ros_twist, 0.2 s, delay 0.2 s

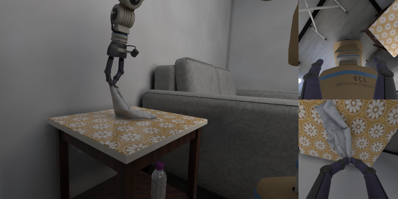R 471 -545 644, 16 -17 -97, 55 83 -5, 0, tips 0 -4 146, 0 9 148. L 284 -10 919, 0 0 -100, 0 -100 0, 126, tips 0 75 146, 0 -74 147. Camera 386 98 650, -9 -99 -11, -100 9 3

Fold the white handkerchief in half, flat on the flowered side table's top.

right_twist: {linear: {x: 0.044, y: 0.057, z: -0.056}, angular: {x: -0.04, y: -0.05, z: 0.00}}
right_gripper: {position: 0.000}
right_thumb: {thumb_x: 0.000, thumb_y: 0.000, thumb_z: 0.000}
right_index: {index_x: 0.000, index_y: 0.000, index_z: 0.000}
left_twist: {linear: {x: 0.000, y: 0.002, z: 0.000}, angular: {x: 0.00, y: 0.00, z: 0.00}}
left_gripper: {position: 0.126}
left_thumb: {thumb_x: 0.000, thumb_y: 0.000, thumb_z: 0.000}
left_index: {index_x: 0.000, index_y: 0.000, index_z: 0.000}
